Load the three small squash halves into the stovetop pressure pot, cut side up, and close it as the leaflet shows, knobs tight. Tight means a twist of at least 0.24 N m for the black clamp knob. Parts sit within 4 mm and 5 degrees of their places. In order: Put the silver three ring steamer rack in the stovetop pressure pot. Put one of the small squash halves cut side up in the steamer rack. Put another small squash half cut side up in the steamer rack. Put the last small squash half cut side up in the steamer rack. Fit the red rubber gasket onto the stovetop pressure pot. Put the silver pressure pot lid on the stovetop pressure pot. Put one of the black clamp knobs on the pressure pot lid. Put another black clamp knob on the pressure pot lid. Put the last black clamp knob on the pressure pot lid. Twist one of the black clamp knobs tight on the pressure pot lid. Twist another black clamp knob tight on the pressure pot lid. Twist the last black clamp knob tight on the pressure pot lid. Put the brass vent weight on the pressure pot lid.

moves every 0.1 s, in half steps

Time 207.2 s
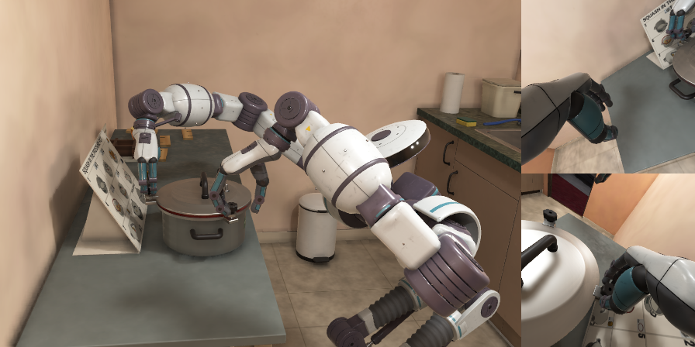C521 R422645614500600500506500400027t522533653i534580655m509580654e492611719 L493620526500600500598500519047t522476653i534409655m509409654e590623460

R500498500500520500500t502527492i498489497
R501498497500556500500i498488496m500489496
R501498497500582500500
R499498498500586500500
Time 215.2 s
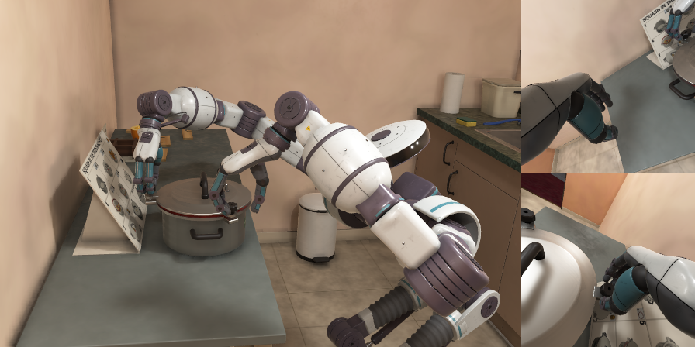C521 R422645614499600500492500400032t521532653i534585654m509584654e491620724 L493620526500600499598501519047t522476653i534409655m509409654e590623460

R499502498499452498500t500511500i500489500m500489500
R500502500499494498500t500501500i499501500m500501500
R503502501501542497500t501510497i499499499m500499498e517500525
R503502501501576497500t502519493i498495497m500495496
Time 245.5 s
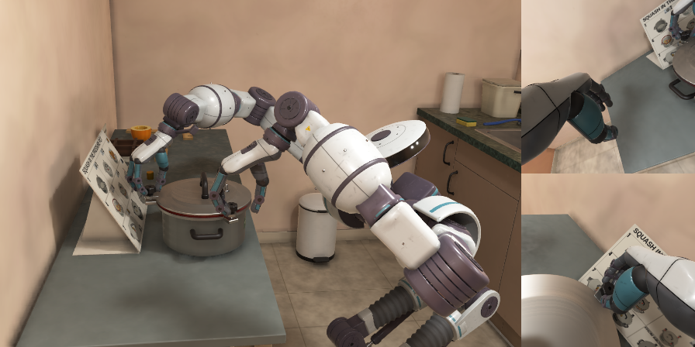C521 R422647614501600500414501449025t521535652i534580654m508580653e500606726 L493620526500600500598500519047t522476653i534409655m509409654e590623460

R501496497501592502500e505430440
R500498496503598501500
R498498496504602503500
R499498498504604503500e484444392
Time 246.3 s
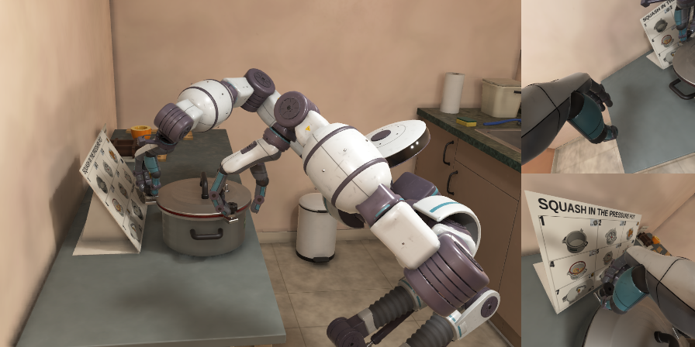C521 R422647614500600499437501577027t520533653i535580654m508581653e496585691 L493620526500600499598500519047t522476653i534409655m509409654e590623460

Rt501500500i500502500m500501500
R501498502502502499500t501499500
Rt500496500i500504500m500503500
hold
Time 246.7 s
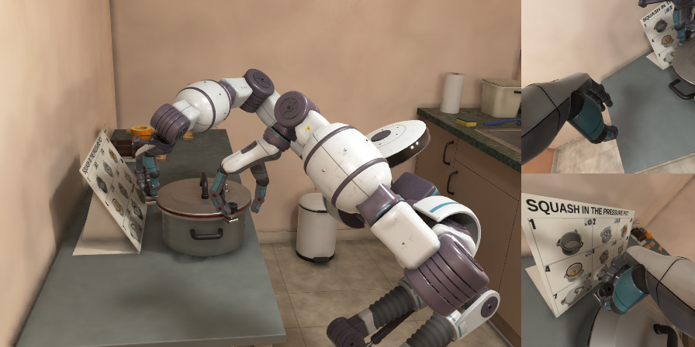C521 R422646614500600500445500583030t520532653i535582654m508582653e496586689 L493620526500600500598500519047t522476653i534409655m509409654e590623460

Rm500502500
R500500500500478500500t501499500i499502500m500501500
R498500501500438500500t501499500m501502500
R501500502500410500500m501502501
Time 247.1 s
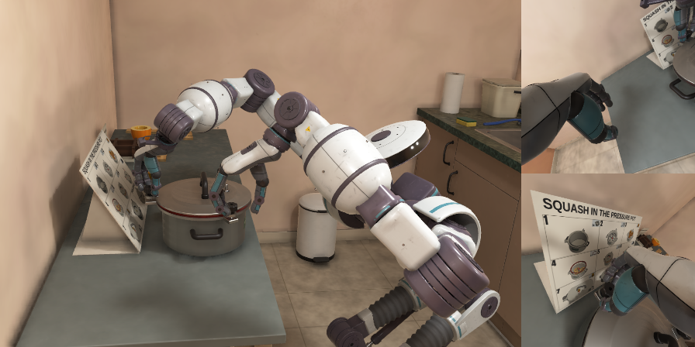C521 R422646613501600500435500576036t520529653i534586654m508585654e497587694 L493621525500600500598500519047t522476653i534409655m509409654e590623460

R502498504498398501500i500501501
R501500502497396499500m500501501e511564615
R501500502497396499500
R500502500496400500500
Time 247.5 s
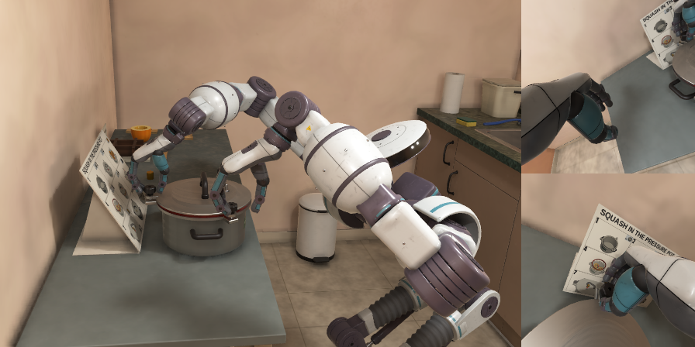C521 R422646613501600502401501514038t521529653i534587655m509587655e498598716 L493620526499600500598501519047t522476653i534409655m509409654e590623460

R500498500496404500500
R501500502496406500500
R499500503496410500500e489568541
R496500502496414500500
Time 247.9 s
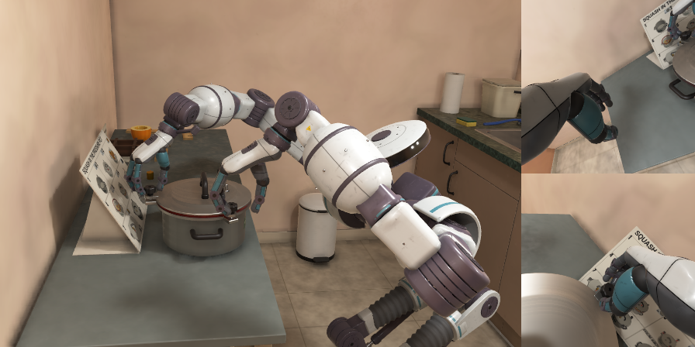C521 R422646613500600502420501440038t521529653i534587655m509587655e498611727 L493620526499600500598501519047t522476653i534409655m509409654e590623460

R498502501497414499500
R500500500496414497500
R500500500498412496500t501502501i500495500m500496500
R498500501499410498500t501506501i500492500m500493500e456532459
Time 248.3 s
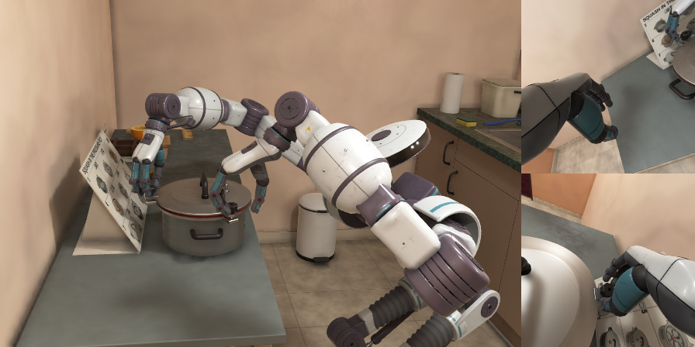C521 R422646613500600501463501407038t521529653i534587655m509587655e492619726 L493620526500600500598501519047t522476653i534409655m509409654e590623460

R499500498499422498500t500509501i499489500m500490500
R499502498498456496500t500511500i499493500m500495500
Rt500503499i499497499m500499499
Rt500512496i499495498m500496498
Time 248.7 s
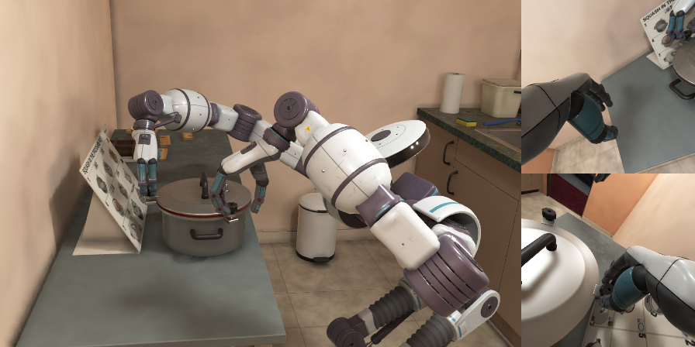C521 R422646613500600500506500400027t522532655i534579656m509580655e487622720 L493621526500600500598500519047t522476653i534409655m509409654e590623460

Rt501520493i499490496m500491496
Rt502524493i499489497m500489496
R499500498500498500500t501517496i499492498m500493498
Rt501520495i498492498m499492497
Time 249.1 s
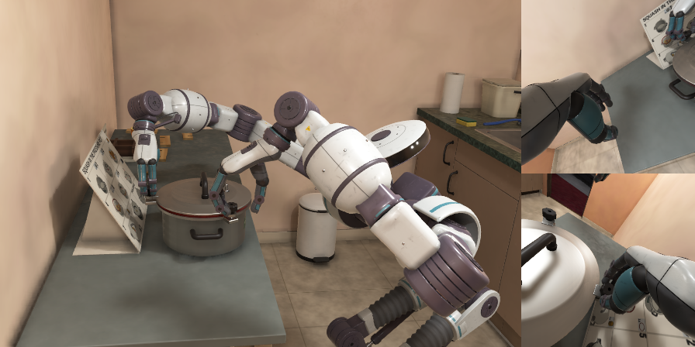C521 R422646613500600500506500400026t522533653i534578655m509580654e487622720 L493620526500600500598500519047t522476653i534409655m509409654e590623460

Rt501521494i498491497
R500500500500514500500t502525493i498489497m499490496
R499500498500550500500m500490496
R499498498500580500500t502524493
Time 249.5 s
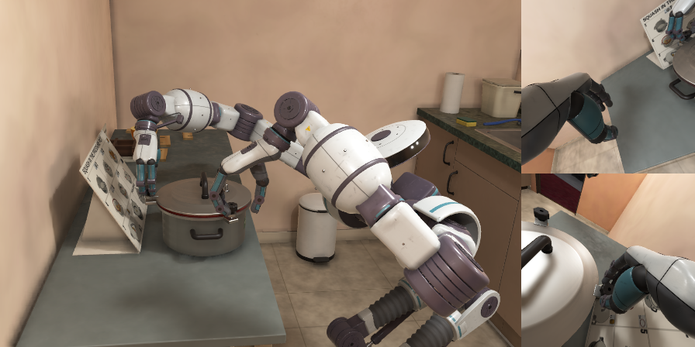C521 R422646613501600500498500400025t522534653i534578655m508580654e489621722 L493621526500600500598500519047t522476653i534409655m509409654e590623460

R500498500501588502500
R500500500499586503500e537472531
R501500497499586503500
R499500498501586502500
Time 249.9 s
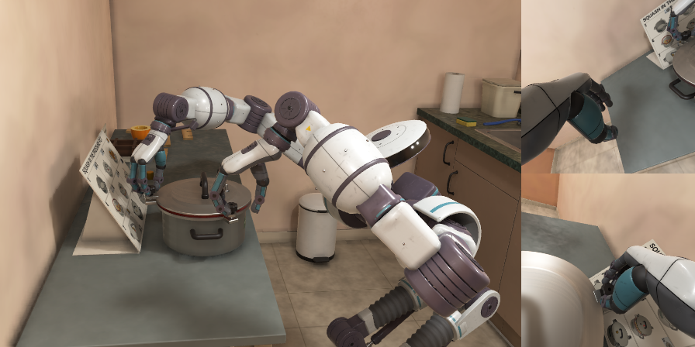C521 R422646613501600500434501425025t521534653i534578655m509580654e497614728 L493620526500600500598500519047t522476653i534409655m509409654e590623460

R499500498501586502500e516448483
R501500497501588502500
R502500499501592502500
R502498499503598501500e500428427
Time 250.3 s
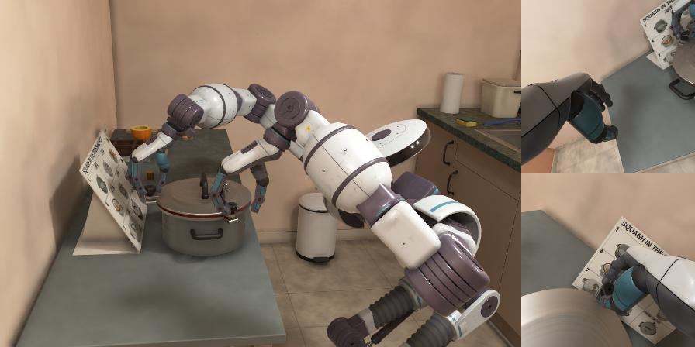C521 R422646613501600499402501480025t520534653i534578655m509580654e499602723 L493620526500600500598500519047t522476653i534409655m509409654e590623460

R501498497504602500500
R501498497504602500500
R502498499503602501500
R502498499504604500500e482454384
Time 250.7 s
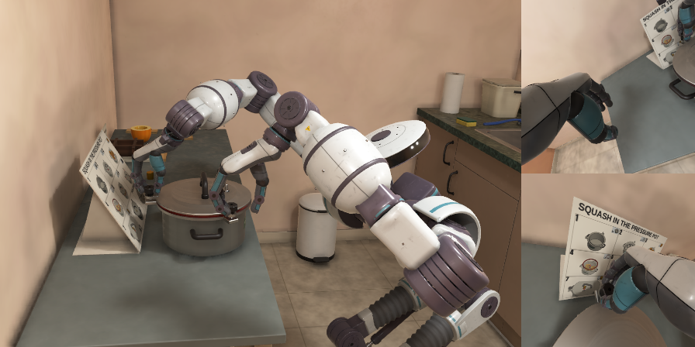C521 R422646613500600498414501551025t520534653i534578655m509580654e499589703 L493620526500600500598500519047t522476653i534409655m509409654e590623460

R502498499504594498500
R501498497504558498500
R502498499t506523493i498489496
hold
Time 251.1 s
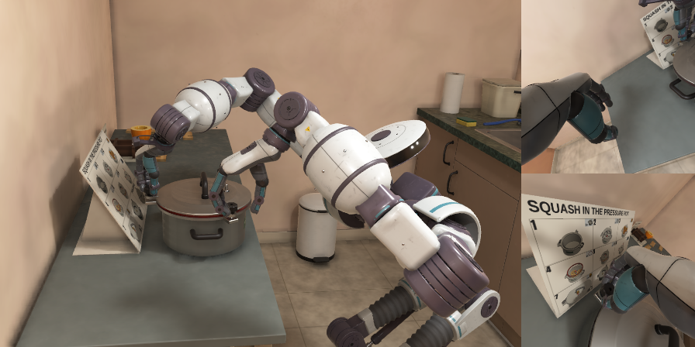C521 R421646613500600500445500583025t518535653i534578655m509581654e496585689 L493621526500600500598500519047t522476653i534409655m509409654e590623460

hold
R502498499502494499500t505516496i498493498m500492497
R502498499500480500500t501505499i499498499m500498499
R500498500499448498500t499499500i499500500m500501500
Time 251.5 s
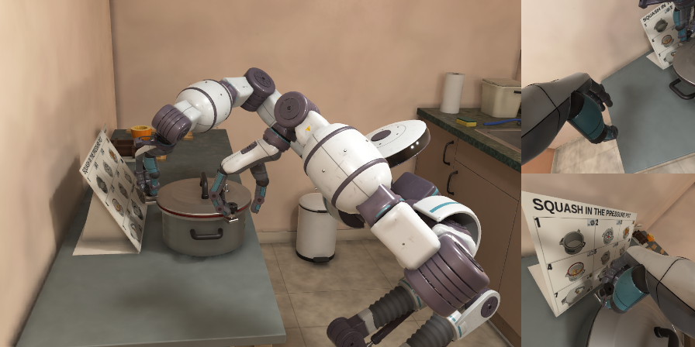C521 R421646613500600501441500581025t519535653i534578655m509581654e497585690 L493621526500600500598500519047t522476653i534409655m509409654e590623460

R500500500499420498500t499499500i500499500
R500500500497404499500t498499500i500499500
R501500502498400501500t498500500i500501500m500501500
R501500502498400501500t498498500i500503500m500503500e507570607
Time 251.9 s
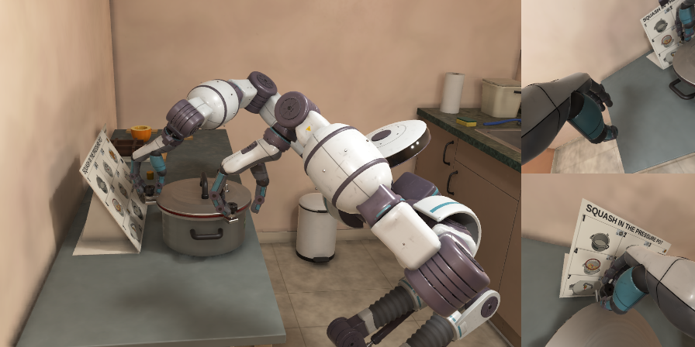C521 R421646613501600501404500527030t519532653i535580655m509583654e499592709 L493620526500600500598501519047t522476653i534409655m509409654e590623460

R501502502497400499500t500494499i500508499m500507500
R501502502497404499500t502495500m500507500
R500502500496408500500t503498500i499505500m500503500
R500500500495412498500
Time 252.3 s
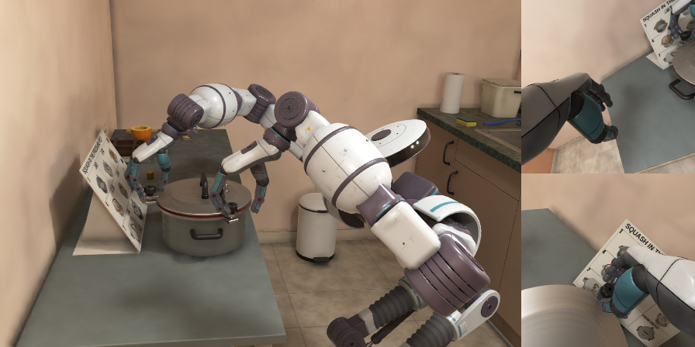C521 R422646613500600502409500458042t520527653i534588654m509590655e499606725 L493620526500600500598501519047t522476653i534409655m509409654e590623460

R499502503496414497500m500498500e484562527
R499502503497416499500
R496502502497418499500
R497500499498418496500t500502500i500497500m500498500
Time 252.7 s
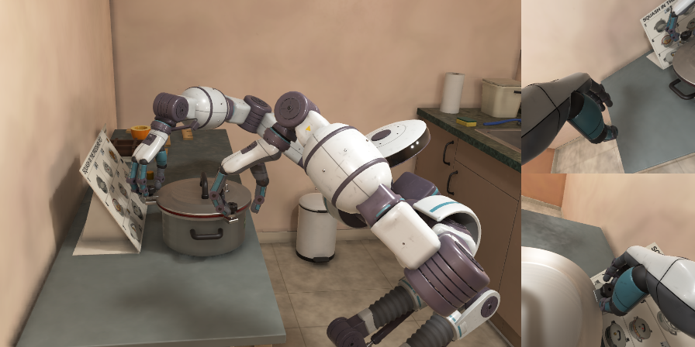C521 R422646613499600501450500413040t521528653i533588655m509588654e495616728 L493620526500600500598501519047t522476653i534409655m509409654e590623460

R500502500498414496500t500506500i500494500m500495500e459532464
R498502501498412496500t500509500i500491500m500492500
R497502499498438496500t500511500i500489500m500490500
Rt500499500i500494500m500495500
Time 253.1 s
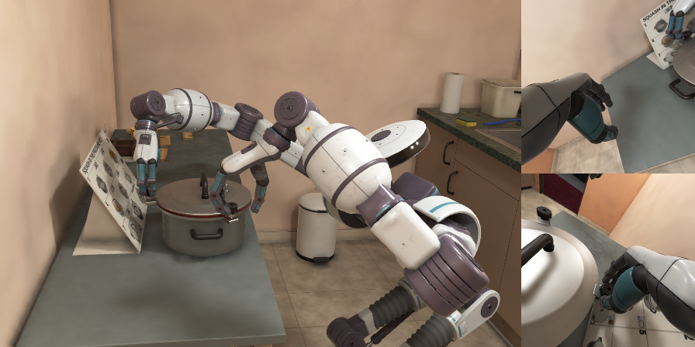C521 R421646614499600500504500400028t522533654i534581655m509581655e488621721 L493621526500600500598500519047t522476653i534409655m509409654e590623460

Rt500507498i500497499m500499499
Rt500516495i499494497m500496497
Rt501526492i498491496m500492495
R500500500500498500500m500491496
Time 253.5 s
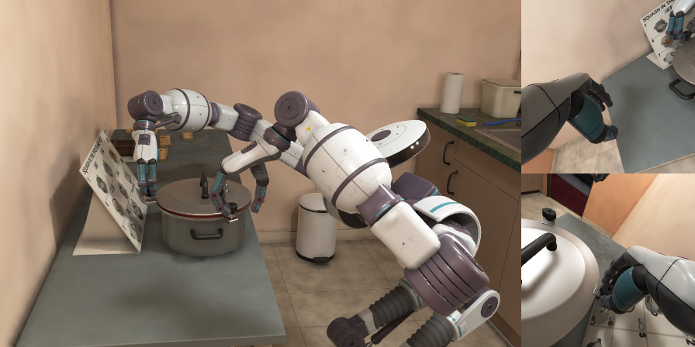C521 R422646614500600500506500400026t522534653i534579654m509581654e487621720 L493620526500600500598500519047t522476653i534409655m509409654e590623460

Rt501524493i498489497m500490496
R499498498500500500500
R499498498500504500500
R499498498500530500500
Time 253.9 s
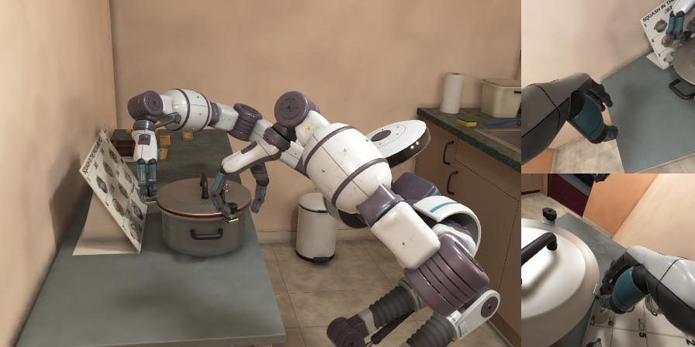C521 R422646614500600500506500400026t522534653i534579655m509580654e488621720 L493620526500600500598500519047t522476653i534409655m509409654e590623460

R499498498500566500500
R500498500500586500500e539480544
R500498500500588500500
R499498498499586503500
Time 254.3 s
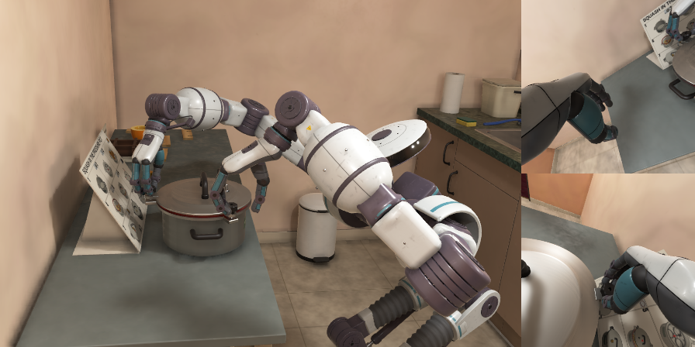C521 R422646613501600501453501412025t516535652i534578654m509581654e494617727 L493620526499600500598501519047t522476653i534409655m509409654e590623460

R499498498499586503500t508523493m499488496
R497498499501588502500t511524493e522450490
R497498499503590501500
R498498501503592501500t514523494
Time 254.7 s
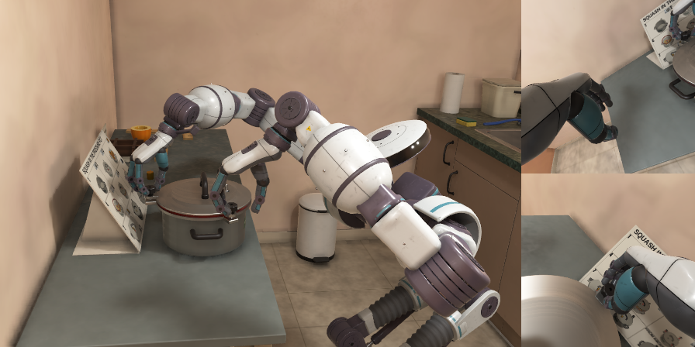C521 R422647613501600500414501448023t513535652i535577654m509581654e499607726 L493620526500600500598500519047t522476653i534409655m509409654e590623460

R498498501501580502500e503442452
R498500501500470500500t517523494
hold
Rt516523493i498488496m499490496
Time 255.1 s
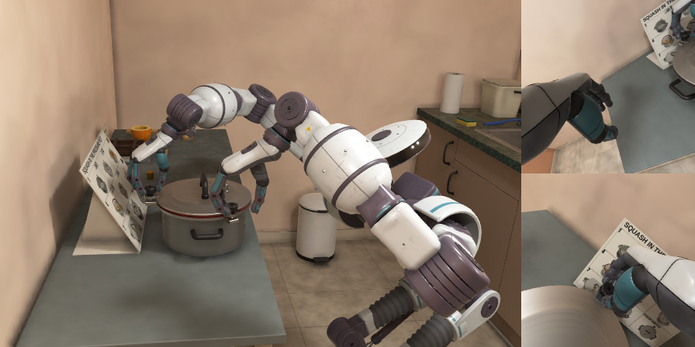C521 R422646614501600500408501462024t519535653i534580655m509578654e499605725 L493620526500600500598500518047t522476653i534409655m509409654e590623460

R503502496
Rt509524493m500493497
R503502496500498500500t505513497i498492498m500496499
R503500496500490500500t501501500i500499500m500499500
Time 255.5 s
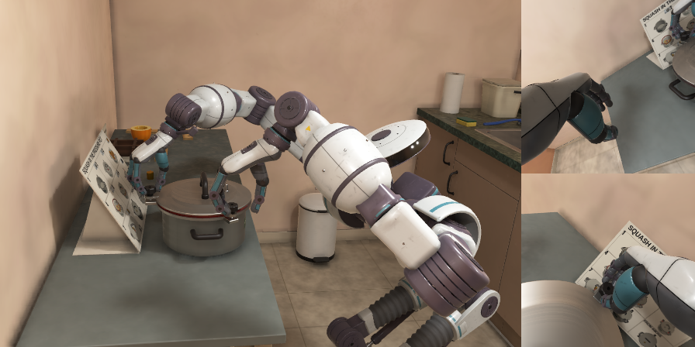C521 R422646614500600500409500458024t520535653i534581655m509578654e499606726 L493620526500600500598500519047t522476653i534409655m509409654e590623460

R504502494499472498500t500499500i500501500m500501500
R504502494499444498500
R503502496499424498500t501500500i500501500m500501500
R502502499497418499500t501499500m500500499
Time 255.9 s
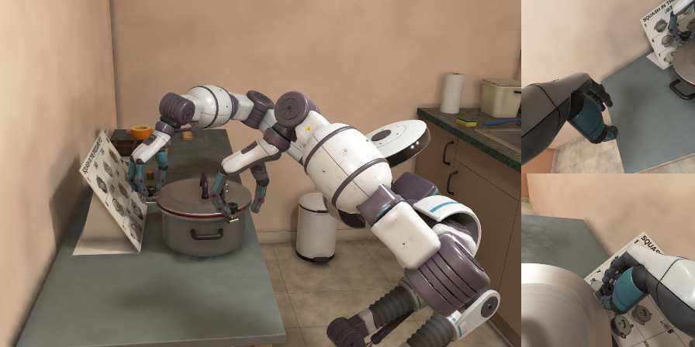C521 R422647613501600501430501429029t521532653i534582655m508581654e498612728 L493620526500600500598501519047t522476653i534409655m509409654e590623460

R501500497497418499500t500496500i500504500m501503499e469546491
R499500498497416499500t500501500i499495499m501500500
R498502501499412498500t500502500i499493500m501501501
R498500501499418498500t500502500i499494500m500502501
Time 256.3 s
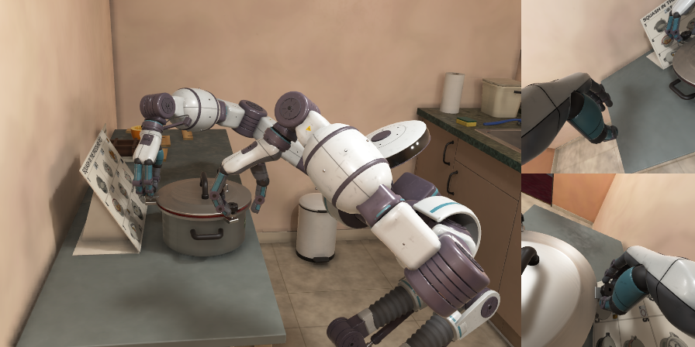C521 R422647613500600500484500401030t521531653i534580655m509582654e491620724 L493620526500600500598501519047t522476653i534409655m509409654e590623460

R499500498499450498500t500502500i500500499m499500500
Rt501511498i499497498m500495498
Rt501520495i499493497m500491497
Rt501525493i499490497m500490496
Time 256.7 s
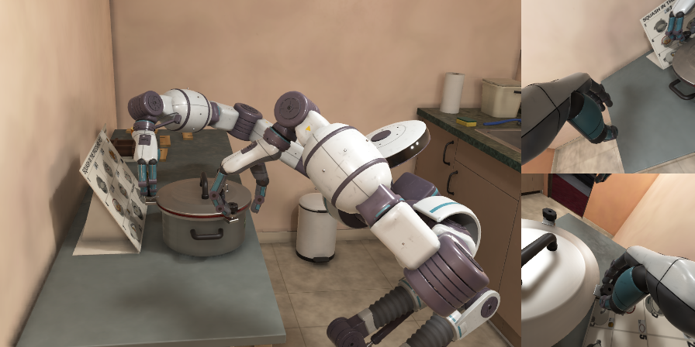C521 R422647613500600500506500400027t522533653i533579654m509581654e488621720 L493620526500600500598501519047t522476653i534409655m509409654e590623460

Ri499489497
Rm499490497
R500500500500508500500
R500500500502540499500
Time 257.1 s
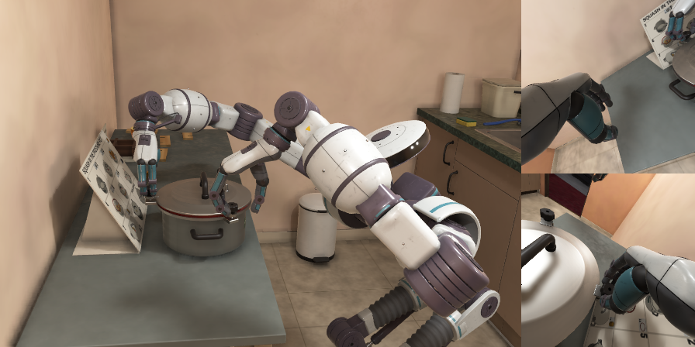C521 R422647613501600500504500400025t522534653i534578654m509580654e488621720 L493620526500600500598500519047t522476653i534409655m509409654e590623460

R500500500502572499500t502523493
R500500500500586500500e538480542
R498500501498586501500t508523493m500490496
R496500500501586502500t512522494m500489496
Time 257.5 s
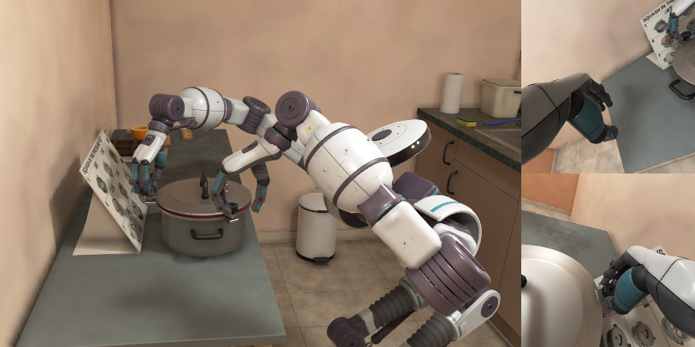C521 R423647613502600500445501417022t511536651i535575653m509582654e495616728 L493620526499600500598501519047t522476653i534409655m509409654e590623460

R497502499500500500500t517522494 L497502499
Rt519521495m499487495
R496502502
hold
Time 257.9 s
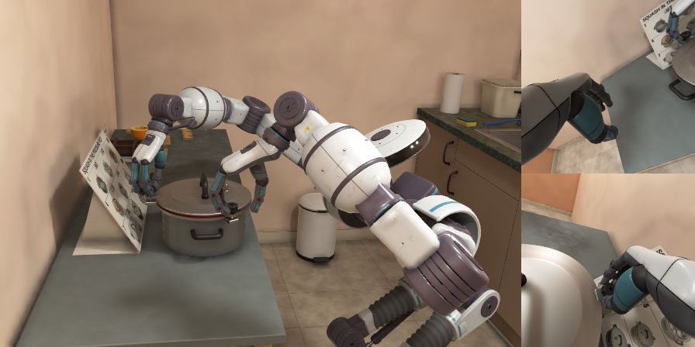C521 R422647613502600499452500412023t516535652i535576654m508582654e495616728 L493620526500600500598500518047t522476653i534409655m509409654e590623460

hold
Rt514521494i497491497
Rt507510498i498496499m500494498
R499500498t499500500i500501500m500500501 L500500500
R499498498t500499500m500501500
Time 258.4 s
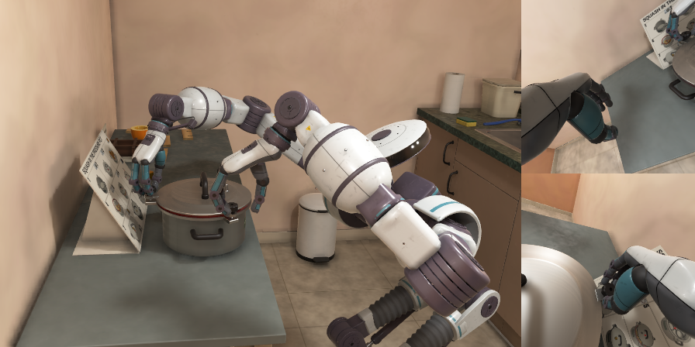C521 R423647613502600500452501412025t515534652i535576654m508582655e495616728 L493620526500600500598500519047t522476653i534409655m509409654e590623460

Ri500501500
R500498500t501500500i500501500m500501499
R500496500t501499500i500502500m500502500
Rt502496500i500506500m500506500
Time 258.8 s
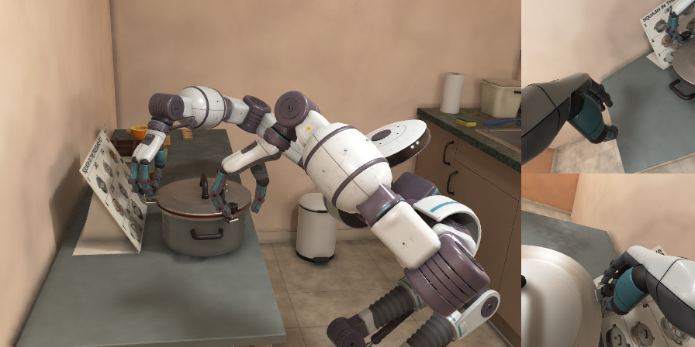C521 R422646613502600500451501413029t515532653i536579654m508584654e495615728 L493620526500600500598500519047t522476653i534409655m509409654e590623460

Rt505491500i500513500m500509500
Rt505492500i498512500m501507500
Rt504495500i498507500m501503500
R500496500
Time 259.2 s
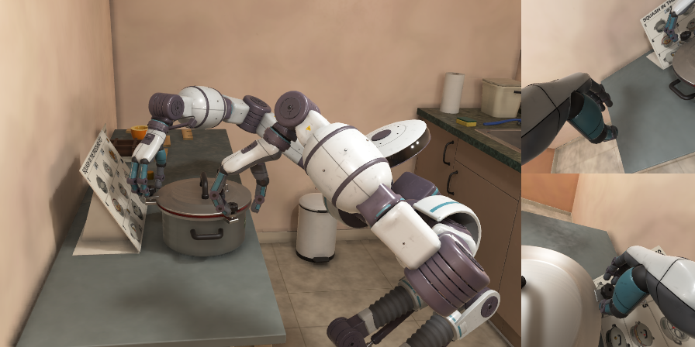C521 R422646613502600500451501413047t520524653i534591654m509592654e495615728 L493620526500600500598500519047t522476653i534409655m509409654e590623460

R501476502t501500501
R499454512t501499501i500502501m500502500
R492442539e508496507
R485448570501498502500e512508521
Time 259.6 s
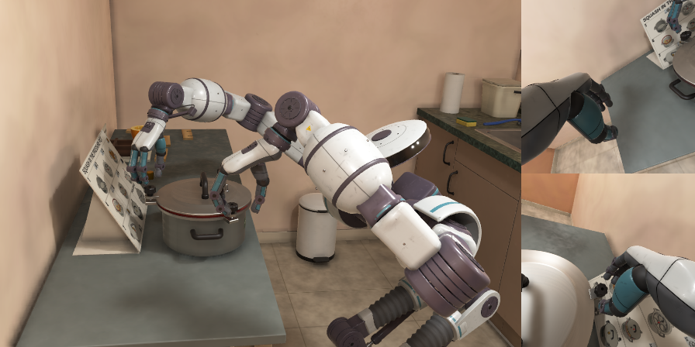C521 R422638616502600500451501413050t521523653i534593655m509593654e496614728 L493620526500600500598500519047t522476653i534409655m509409654e590623460

R480466592
R479482603
R479490608501498502500
R480492607
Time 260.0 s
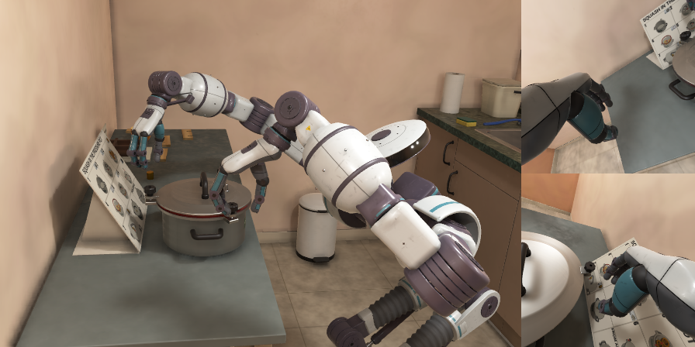C521 R416633640500600500453500412050t521523654i534594655m509593654e501618736 L493620526500600500598501519047t522476653i534409655m509409654e590623460

R481494604
R480498603502498499500
R480502605
R481502609502498499500
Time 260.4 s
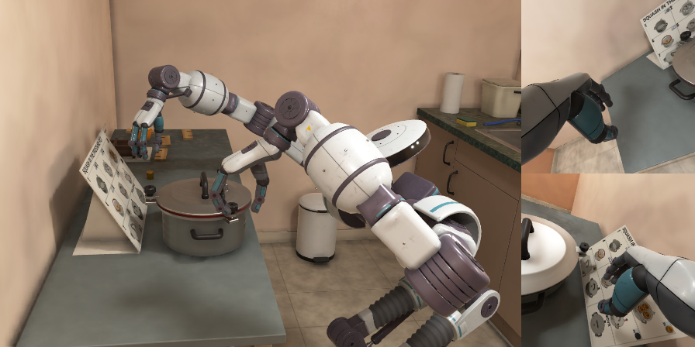C521 R412632662500600500454500411050t521523654i534594655m509594654e505624743 L493620526500600500598501519047t522476653i534409655m509409654e590623460

R481500609e513526523
R481500609502498499500
R479502608
R479504608502498499500
